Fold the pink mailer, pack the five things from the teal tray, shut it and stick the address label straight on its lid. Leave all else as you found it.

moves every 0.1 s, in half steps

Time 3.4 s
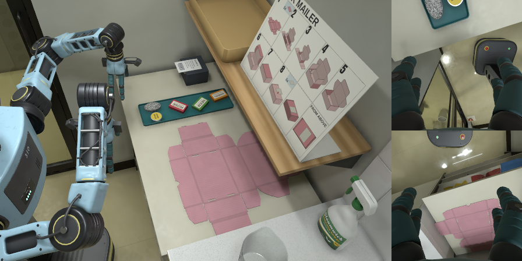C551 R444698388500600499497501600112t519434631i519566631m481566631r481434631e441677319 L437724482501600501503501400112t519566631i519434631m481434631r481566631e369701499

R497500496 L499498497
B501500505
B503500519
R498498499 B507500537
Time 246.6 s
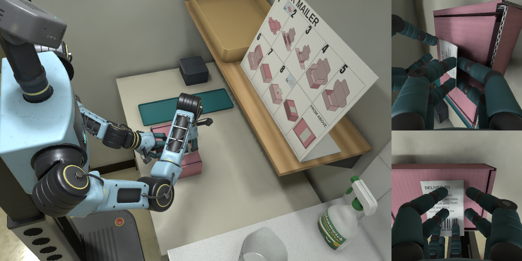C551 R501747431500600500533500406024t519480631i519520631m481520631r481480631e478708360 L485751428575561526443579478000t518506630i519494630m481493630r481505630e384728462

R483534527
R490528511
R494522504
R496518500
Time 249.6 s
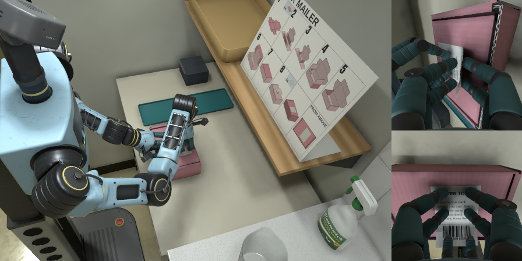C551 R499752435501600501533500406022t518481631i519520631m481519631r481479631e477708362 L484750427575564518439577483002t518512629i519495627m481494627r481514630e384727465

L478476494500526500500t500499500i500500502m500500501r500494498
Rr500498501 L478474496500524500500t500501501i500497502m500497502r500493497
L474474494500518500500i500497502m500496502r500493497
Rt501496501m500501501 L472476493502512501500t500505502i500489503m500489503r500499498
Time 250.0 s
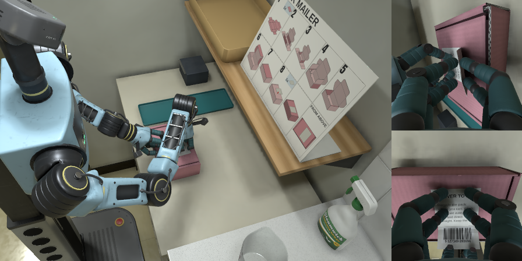C551 R499752435500600501533501406022t518480631i519518630m481518630r481479631e477708362 L481747426577563507437578491002t518512630i519494628m481493628r481519633e381724473

Ri500502501 L471478491502508501500r500497498
Rm500502501r500499501 L473480492501506503500r500495497
Lr500491496
Rt501498501i500503501m500503501 Lr500488494
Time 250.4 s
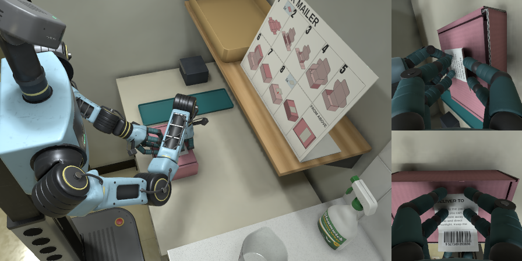C551 R499752435500600501534501406023t519479631i519518631m481518630r481479630e477708362 L478745425577563503437577495016t518516631i519485631m481484631r481525634e380723475

Ri500503501m500504502r500499502 L488492497r500487494
Ri500504501 Lr500486493
Lr500486493
Rt500499501i500504501m500505502r500499502 Lr500486493
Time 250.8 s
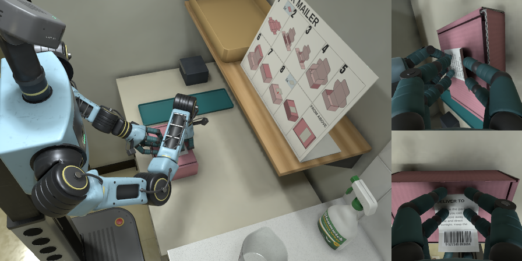C551 R499752435499600501534501406023t519479631i519518631m481518630r481480631e477708362 L477744425577563503437577495016t518516631i519484631m481484631r481521632e379722475

Ri500504501r500499502 Lr500486493
Ri500505501m500505502 Lr500487494
Rm500502501r500500501 L499496497502494501500r500501502
Rr500501500 L503494499502488501500r500507504
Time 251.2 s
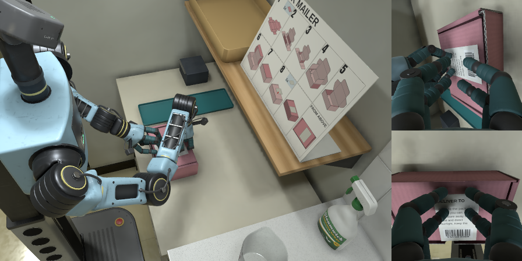C551 R499752436500600502533501406024t519480631i519520631m481520631r481480632e477708362 L476743425577564504437577494016t518516631i519484631m481484631r481509626e379723474

Ri500504502r500500499 L503490499500482500500
L502486496500478500500r500505502
L502486496500476500500
L502486496500476500500r500501501
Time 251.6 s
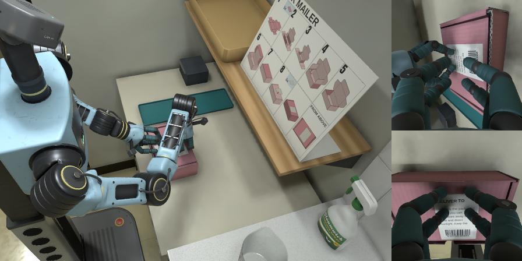C551 R499752435501600501533501406024t519479631i519519631m481520631r481480631e477708362 L476741425576564513438577487016t518516631i519484631m481484631r481516630e380725468

L501486498500476500500r500501501
Rm500502500 L501484498500476500500
L501488498502480501500
Ri500505501
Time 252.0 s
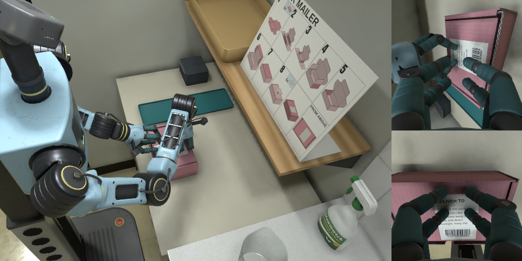C551 R499752435501600501533501406024t519479631i519519631m481520631r481480631e477708362 L476739425574563523440577479016t518516631i519484631m481484631r481517631e381728460

Rt500499500
Rt500500501
Ri500506502m500502501 L503500499
hold
L503500499
Rt499499501m500501501
L504500502
